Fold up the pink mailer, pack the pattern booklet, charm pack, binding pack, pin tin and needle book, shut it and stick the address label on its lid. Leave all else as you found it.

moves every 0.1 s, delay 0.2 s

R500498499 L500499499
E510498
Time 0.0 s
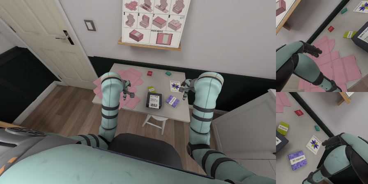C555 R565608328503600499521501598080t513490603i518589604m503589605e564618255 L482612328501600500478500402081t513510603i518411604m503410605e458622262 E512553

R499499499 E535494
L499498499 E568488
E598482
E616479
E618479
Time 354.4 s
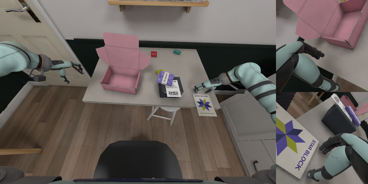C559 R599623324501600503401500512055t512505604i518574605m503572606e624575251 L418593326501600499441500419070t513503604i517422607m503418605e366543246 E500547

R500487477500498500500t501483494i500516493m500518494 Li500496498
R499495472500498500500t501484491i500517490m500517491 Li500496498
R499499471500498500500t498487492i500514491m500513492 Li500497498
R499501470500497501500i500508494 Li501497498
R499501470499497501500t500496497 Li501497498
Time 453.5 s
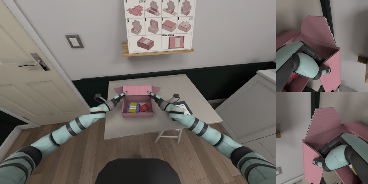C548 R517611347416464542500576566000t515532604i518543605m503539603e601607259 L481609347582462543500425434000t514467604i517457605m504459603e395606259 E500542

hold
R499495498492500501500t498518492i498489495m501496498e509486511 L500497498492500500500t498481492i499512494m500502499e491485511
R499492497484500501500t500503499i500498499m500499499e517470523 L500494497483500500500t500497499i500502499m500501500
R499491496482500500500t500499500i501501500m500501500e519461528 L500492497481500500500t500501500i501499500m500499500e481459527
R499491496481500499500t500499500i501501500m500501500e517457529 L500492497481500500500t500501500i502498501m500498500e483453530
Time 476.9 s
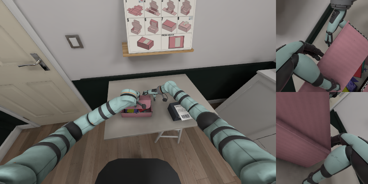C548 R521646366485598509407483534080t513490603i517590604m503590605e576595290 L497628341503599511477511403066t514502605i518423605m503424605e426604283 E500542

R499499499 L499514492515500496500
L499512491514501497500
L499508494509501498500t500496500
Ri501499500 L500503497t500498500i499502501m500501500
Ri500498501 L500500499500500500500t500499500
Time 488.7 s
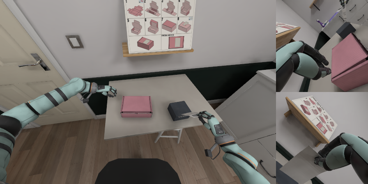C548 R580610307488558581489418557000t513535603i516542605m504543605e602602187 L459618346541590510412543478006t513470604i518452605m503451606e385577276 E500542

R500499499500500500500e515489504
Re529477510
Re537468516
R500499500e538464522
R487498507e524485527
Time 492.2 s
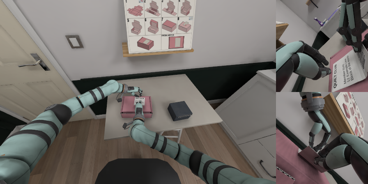C548 R501629336511571570507430571000t513535604i516542605m504543605e564622257 L502633356542590509412543478006t513470604i518452605m503451606e417587293 E500542

L501507498t500502501
Lt500505502
Lt500506502
L501503499t500508502
Lt500509502
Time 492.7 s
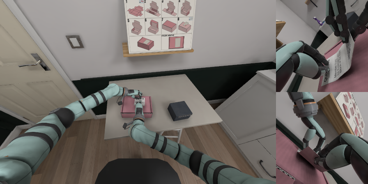C548 R501629336511571570507429571000t513535604i516542605m504543605e564622258 L501637356542590510412543478001t513465603i518452605m503451606e419590292 E500542

Rt502516493m500495497 Lt500510503
Rt501507498i500494498m500498499 Lt500511503
Rt500499500i500501500m500501500 Lt500512503
Rt500499500 Lt500513503
Rt500499500i500502500m500502500 Lt500514503
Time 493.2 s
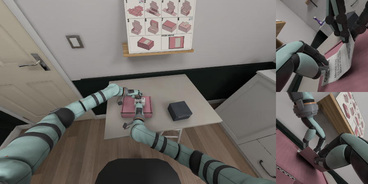C548 R501629336511571570507429571000t513535604i516542605m504543605e564622258 L501637356542590510412543478001t513465603i518452605m503451606e419590292 E500542

Rt500499500i500505501m500503500 Lt500515503
Rt500497499i499506500m500504500 Lt500515503
Rt500490499i500515499m500510500 Lt500516503
Rt500488500i501514500 Lt500516503
Rt500489500i501508500 Lt500517503
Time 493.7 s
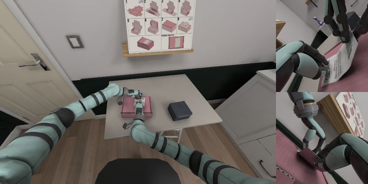C548 R501629336511571570507430571001t513531604i516544606m504547605e564622258 L502637356542590510412543478003t513467603i518452605m503451606e419590293 E500542

Rt500492500i501502500
Rm499501500 Lt499518503
R500498498
R500500493 Lt499519503
R500502486t500502500
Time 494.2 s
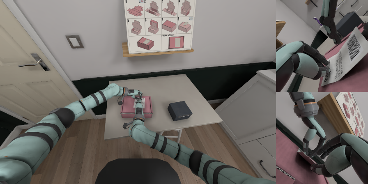C548 R501629336511571570507429571024t513519604i517555605m504555605e564622258 L502637356542590510413543478004t513467604i518452605m503451606e419590292 E500542

R500504482t500506500 Lt499519503
R501504480 Lt500520503
R501499478
R502492476 Lt500521503
R508485481499498500500
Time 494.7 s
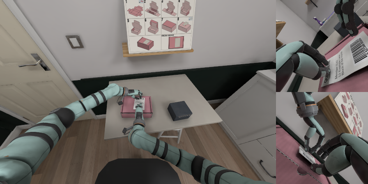C548 R502631329511571570507430571021t513521604i517555605m503556605e565624252 L502637356542590510413543478004t513468604i518452605m503451606e419590293 E500542

R517480490496495499500 Lt499521503
R527482499493493499500e535492507 L499499499t500522503
R534487505491490499500e548485515 L498491499e495492503
R537489509491488498500 L499489495e491491503
R538489509490488498500 L500492489t499511501e490495499
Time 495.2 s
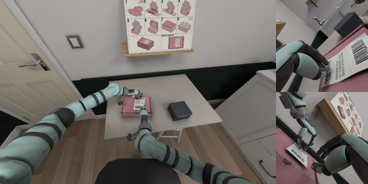C548 R509624322506575566502434575020t513523604i517555605m503556605e575624248 L502636356542590510413543478008t513471605i518452605m503451606e419590293 E500542

R539489509490488498500 L499495480t499495500e485498495
R539490508490488498500 L498499472t500484499e482499492
R537490508490488498500 L498504477t500483498e488502493
R532490507491488499500e545443511 L500507490t501488498e500506496
R524492506492489499500e542409533 L501509498e505508498
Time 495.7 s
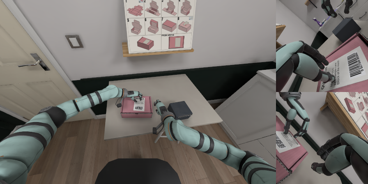C548 R527620326496585552483448583020t513523604i517556605m503556605e605606255 L501634349541591510412542477022t512485607i518452605m503451606e410587291 E500542

R521494506493492499500e529386544 L500506500
R523495506493495499500e510398532 L498504500
R522495505494496499500e500421518 L499504500
R520495504494496500500e497443508 L500504499t498503501
R513497502e497467504 Lt497505501
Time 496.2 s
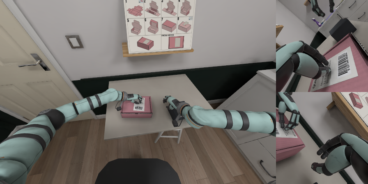C548 R543616330490592538464461585020t513523604i517556605m503556605e623559270 L501637346541590510412543477003t514467604i518452605m503451606e410589289 E500542

R505499501498499499500e497490503 L502501500t497507501
L502494500
L502487498t497508502
L501486493t499504501
L499491487t501499500
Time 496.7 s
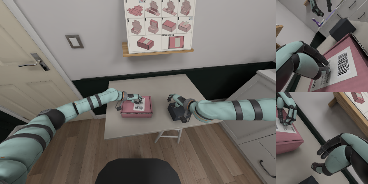C548 R549615331489594532461466585020t513523604i517556605m503556605e622543271 L501637346541591510412542477005t513469604i518452605m503451606e410588290 E500542

L499496479
L500500474
L500506482
L500510494t500499500
L500510499
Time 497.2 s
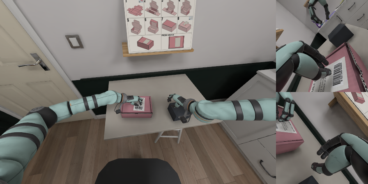C548 R549615331489594532461466585020t513523604i517556605m503556605e622543271 L501634337541590510412543477007t512471605i518452605m503451606e404584289 E500542

L500508499
L500505498t500501500
hold
Lt501505502
R500499500 Lt501506502
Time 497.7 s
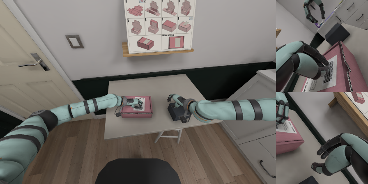C548 R549615331489594532460466585020t513523604i517556605m503556605e622543272 L501638336542590510412543477002t512466603i518452605m503451606e405588288 E500542

Lt501507502
Lt501508502
Lt501509502
Lt501510503
hold
Lt501511503
hold
L500499498t501512503
L500494498e499494503
L500487498t501512502e497488505
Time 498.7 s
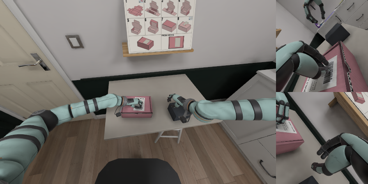C548 R549615331489594532460466585020t513523604i517556605m503556605e622543272 L501637336542590510412543477003t513467604i518452605m503451606e405587288 E500542

L500482498e497487505
L499487498t499497499e498492503
Lt499492499e500498501
L500498499t499492499
Lt500495499
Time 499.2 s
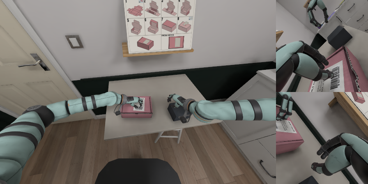C548 R549615331489594532461466585020t513523604i517556605m503556605e622543271 L501632336541591510412543477015t513478606i518452605m503451606e403582290 E500542

Rt500496500i501504500m500504500 L499496499t500499499i500498500m500498500
Rt500490500i501510500m500510500 L495483497t500506499i500492500m500493500
Rt500489500i500511500m500511500 L488471496500498501500t500512500i500487500m500487500
Ri500508500 L473475496499495502500t500517500i500484500m500485500
L460485496498493503500i500488500m500488500e471472489
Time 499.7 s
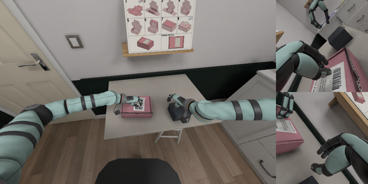C548 R549615331489594532461466585027t513519604i518560605m503560605e622543271 L500629335541590510412543477010t513472605i518449605m503449606e402579290 E500542

L455491496498492504500
L455492496498492504500
L457492497498492504500
L458492497497491504500
L457492497497491504500
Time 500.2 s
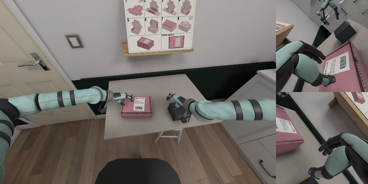C548 R549615331489594532460466585043t513512604i518567605m503567605e622543271 L480621334534593513414537465043t513488605i518433605m503433606e387564283 E500542

L457492497498492504500
L458491497498492504500
L461492498498492504500
L476495498
L492498499
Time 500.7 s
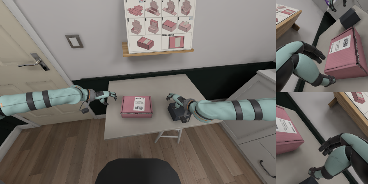C548 R549615331489594532460466585043t513511604i518567605m503567605e622543271 L455617333525596514419529449044t513489605i518433605m503433606e375553270 E500542

hold
hold
hold
hold
hold
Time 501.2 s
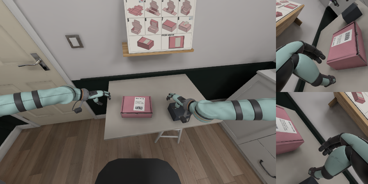C548 R549615331489594532460466585043t513511604i518567605m503567605e622543271 L449616333523596514420527446044t513489605i518433605m503433606e373551267 E500542

hold
hold
hold
hold
hold
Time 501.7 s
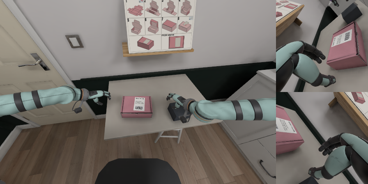C548 R549615331489594532460466585043t513511604i518567605m503567605e622543272 L449616333523596514420527446044t513489605i518433605m503433606e373551267 E500542

hold
hold
hold
hold
hold
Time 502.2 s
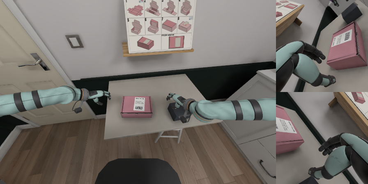C548 R549615331489594532460466585043t513511604i518567605m503567605e622543271 L449616333523596514420527446044t513489605i518433605m503433606e373551267 E500542

done
